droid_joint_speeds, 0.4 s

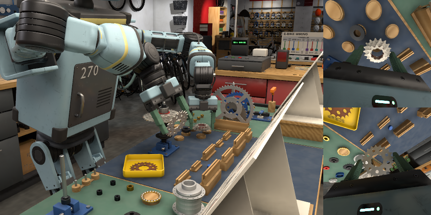R joints 118 38 -112 121 -118 70 -63, 478 -142 175, 49 3 -87, 37 90 24, 87. L joints 99 46 -107 109 80 -72 2, 427 222 48, 0 0 -100, 88 47 0, 75. Torso joints 493. Camera 833 -931 451, -44 86 -26, 89 45 0

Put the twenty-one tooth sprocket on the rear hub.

[0.04, 0.00, 0.26, -0.08, 0.62, 0.03, 0.17, 0.30, 0.00, 0.00, 0.00, 0.00, 0.00, 0.00, 0.00, 0.41, 0.000]
